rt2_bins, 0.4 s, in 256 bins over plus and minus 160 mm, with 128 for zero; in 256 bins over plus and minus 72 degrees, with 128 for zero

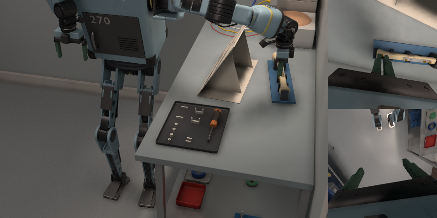R 278 -111 203, 0 0 -100, 0 100 0, 110. L 70 740 133, 0 0 -100, -100 -6 0, 8. Base. Camera 1792 782 1060, -79 -26 -55, -29 96 -2

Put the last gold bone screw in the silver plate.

0 128 128 128 128 128 128 0 49 134 120 129 128 167 255 128 128 128
